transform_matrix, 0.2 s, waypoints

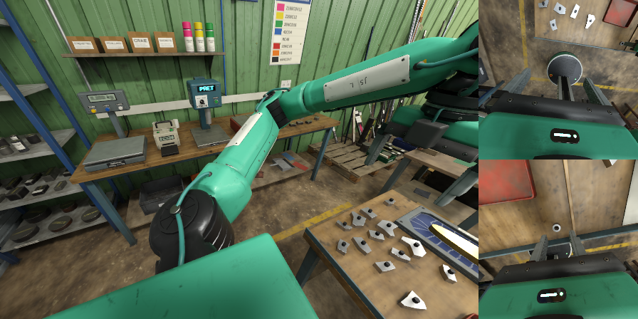R 553 -215 76, 0 0 -100, 0 -100 0, 44. L 464 188 434, 0 0 -100, 0 -100 0, 110. Base. Head 69 34. Camera 88 82 635, 30 77 -57, 93 -36 0
right matrix: 1.000 -0.001 -0.005 0.553 -0.001 -1.000 0.004 -0.215 -0.005 -0.004 -1.000 0.076; gripper: 0.044
left matrix: 1.000 0.000 -0.002 0.464 0.000 -1.000 0.000 0.188 -0.002 0.000 -1.000 0.434; gripper: 0.110
base: 0.000 0.000 0.000
head: 1.201 0.600

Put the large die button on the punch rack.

right matrix: 1.000 0.001 -0.001 0.552 0.001 -1.000 0.000 -0.214 -0.001 0.000 -1.000 0.057
base: 0.000 0.000 0.001
head: 1.192 0.599
